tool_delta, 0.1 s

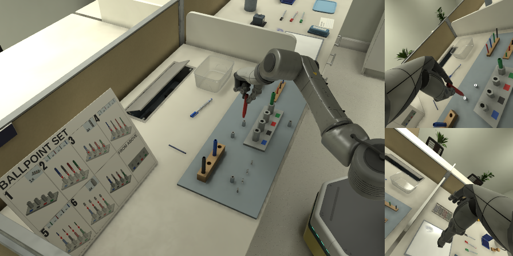R 477 447 1379, 0 100 0, -89 0 46, 104, tips 9 -10 133, 25 112 135, 7 113 135, -11 113 131. L 180 664 846, -4 100 6, 55 7 -83, 0, tips 17 -39 134, 18 -61 135, 7 -47 69, -11 -45 61. Base. Camera 865, 0 69 73, 100 -1 0

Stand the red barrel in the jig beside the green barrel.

R500500500 L559493505500501500500t501485494i502514494m500500499r500500499 B500500500
